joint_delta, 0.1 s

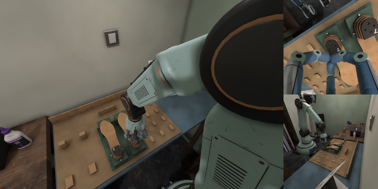R joints -7 1 133 -1 38 -23, 308 38 130, -1 0 -100, 86 51 -1, 4, tips 0 -10 132, 6 3 132, -11 6 132. Torso joints 280. Base. Camera 44 167 676, 63 -38 -68, -52 -86 0

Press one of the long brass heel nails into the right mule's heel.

R501505500499494500496t500503498i497497497m504498498 B500500500
